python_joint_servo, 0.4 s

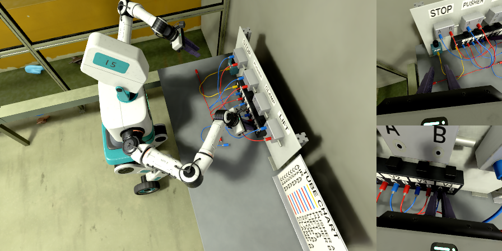R joints 108 46 -101 99 -111 66 58, 639 -224 935, 66 1 -75, 2 -100 0, 14. L joints 149 55 -108 121 -80 77 57, 462 201 1099, 67 -10 -74, -15 -99 0, 34. Torso joints 230. Base. Camera 226 -708 2109, 8 44 -90, 97 -24 -3
right.servo_j([1.887, 0.802, -1.759, 1.727, -1.944, 1.149, 1.012])
right.gripper.move(0.014)
left.servo_j([2.605, 0.963, -1.877, 2.104, -1.403, 1.344, 0.988])
left.gripper.move(0.034)
torso.move(0.230)
base.move(0.000, 0.000, 0.000)

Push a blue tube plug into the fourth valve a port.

right.servo_j([1.881, 0.799, -1.757, 1.716, -1.959, 1.136, 1.011])
right.gripper.move(0.000)
left.servo_j([2.604, 0.963, -1.878, 2.103, -1.403, 1.343, 0.987])
